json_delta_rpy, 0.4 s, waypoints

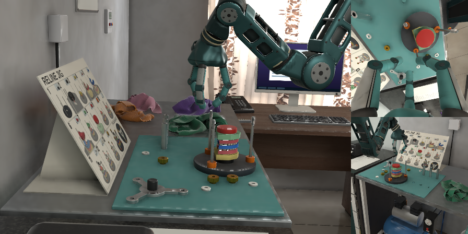R 479 38 189, 0 0 -100, -64 77 0, 34, tips 0 -25 152, 22 12 152, -22 13 152. Base. Camera 536 1129 400, 2 -97 -23, -100 -3 3

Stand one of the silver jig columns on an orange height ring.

{"arm": {"position": {"x": 83.8, "y": -118.9, "z": -23.8}, "rotation": {"roll": -0.2, "pitch": -0.2, "yaw": 2.8}, "thumb": {"thumb_x": 0.0, "thumb_y": -0.1, "thumb_z": 0.0}, "index": {"index_x": 0.5, "index_y": 0.4, "index_z": 0.0}, "middle": {"middle_x": -0.6, "middle_y": 0.5, "middle_z": 0.3}}, "base": {"forward": 0.1, "left": 0.0, "turn_left": 0.0}}
